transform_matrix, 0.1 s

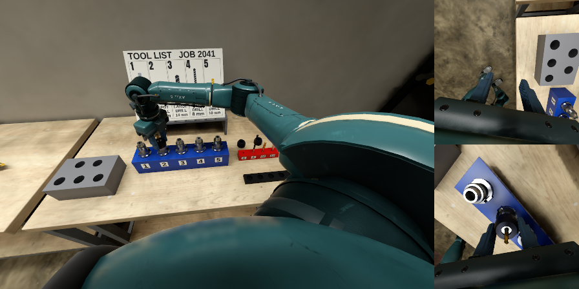R 538 -139 939, 1 1 -100, 46 -89 -1, 40. L 493 266 1052, 0 0 -100, 64 -77 0, 50. Base. Head -40 46. Camera 91 -52 1336, 53 -45 -72, -64 -76 0
right matrix: 0.889 0.458 0.007 0.538 0.457 -0.889 0.012 -0.139 0.012 -0.007 -1.000 0.939; gripper: 0.040
left matrix: 0.766 0.643 0.001 0.493 0.643 -0.766 0.001 0.266 0.002 0.000 -1.000 1.052; gripper: 0.050
base: 0.000 0.000 0.000
head: -0.700 0.798

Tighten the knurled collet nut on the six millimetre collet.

right matrix: 0.903 0.429 0.008 0.538 0.429 -0.903 0.011 -0.139 0.012 -0.006 -1.000 0.939; gripper: 0.030
left matrix: 0.766 0.643 0.003 0.493 0.643 -0.766 0.001 0.266 0.003 0.001 -1.000 1.052
head: -0.699 0.798
